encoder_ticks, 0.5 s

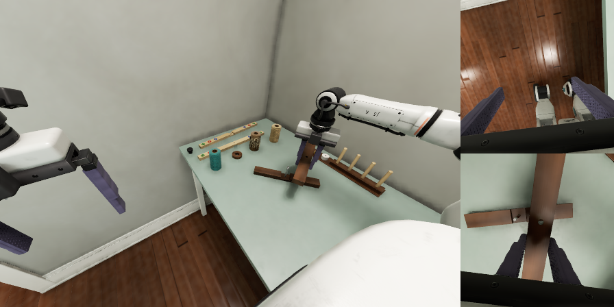R joints 94 86 -95 94 -90 89 -111, 389 -528 143, 0 -1 -100, -88 -48 0, 40. L joints 119 36 -98 107 -65 92 -110, 398 130 297, 0 0 -100, 0 -100 0, 128. Torso joints 345. Base. Head -30 39. Camera 144 -43 565, 67 -39 -63, -50 -87 0
3116,3030,962,3123,1022,3056,790,40,3402,2456,937,3270,1310,3098,802,128,345,0,0,2048,1708,2494

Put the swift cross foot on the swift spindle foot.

3119,2956,871,3114,1024,2962,692,30,3403,2457,931,3273,1310,3092,801,128,348,0,0,2048,1709,2494
